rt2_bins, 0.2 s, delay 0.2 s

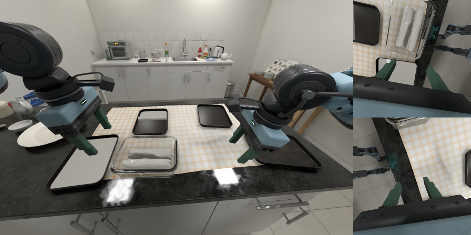R 443 -184 133, 10 21 -97, 99 0 10, 58. L 436 210 190, 8 -12 -99, -100 -5 -8, 80. Base. Head 0 35. Camera 207 0 415, 82 0 -57, 0 -100 0

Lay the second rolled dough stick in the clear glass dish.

1 128 128 128 128 128 128 120 128 128 128 128 128 128 70 128 128 128 128 128
